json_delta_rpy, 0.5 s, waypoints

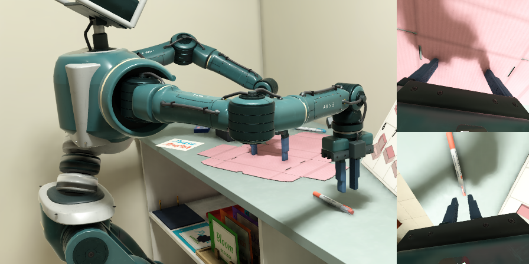R 458 -433 870, -1 0 -100, 100 -1 -1, 23. L 534 43 815, 0 0 -100, 36 -93 0, 110. Base. Camera -323 -1408 1338, 38 89 -25, 91 -41 -8

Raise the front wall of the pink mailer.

{"right": {"position": {"x": 0.0, "y": -0.1, "z": 0.2}, "rotation": {"roll": 0.1, "pitch": 0.0, "yaw": -0.3}}, "left": {"position": {"x": -10.6, "y": -3.2, "z": -3.5}, "rotation": {"roll": 0.1, "pitch": -0.1, "yaw": -2.0}}, "base": {"forward": -0.2, "left": -0.1, "turn_left": 0.0}}
